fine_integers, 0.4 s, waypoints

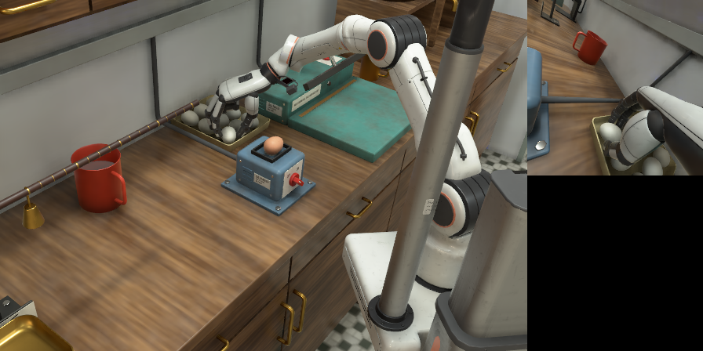R 642 411 890, 0 17 -98, 0 98 17, 38, tips 22 36 177, 34 95 178, 9 95 178, -15 61 79, -31 59 72. Camera -759 553 1756, 80 -14 -59, -14 -99 6
64181,41088,88984,30,31289,2734,3752,2157,3622,17675,3380,9482,17803,900,9526,17754,-1464,6112,7934,-3147,5920,7232

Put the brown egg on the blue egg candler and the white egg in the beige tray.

64167,41062,88768,39,31285,2732,2293,2207,4391,17544,3332,9083,17707,895,9196,17659,-1456,6115,7929,-3015,5928,7289
